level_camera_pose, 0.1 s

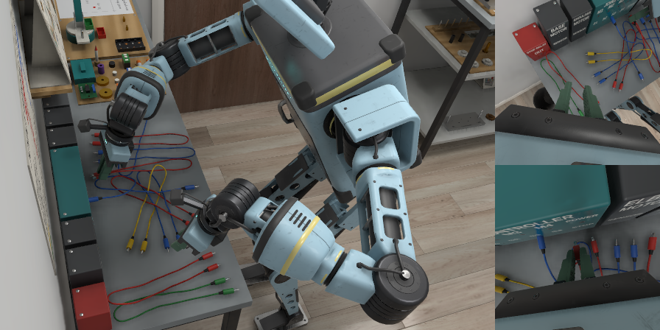R -241 1060 935, -33 93 -13, -36 1 93, 11. L -20 929 652, -45 87 19, 39 0 92, 23. Base. Camera 1110, 9 72 69, 99 -13 0
R440765484467593487464501593011 L495732413455587519539500592023 B500500500

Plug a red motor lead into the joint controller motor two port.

R441756482466593487464500593000
